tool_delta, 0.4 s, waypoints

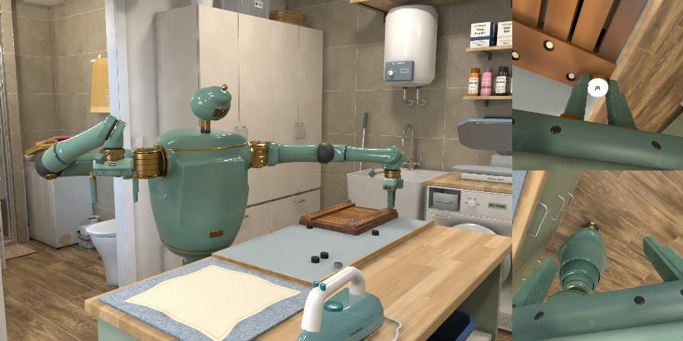R -430 285 1387, 0 100 0, -100 0 -10, 110. L 576 432 1942, 0 100 0, 50 0 87, 23. Base. Camera 497, 0 14 99, 100 0 0

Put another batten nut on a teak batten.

R500500500 L501499501500501525477 B500500501
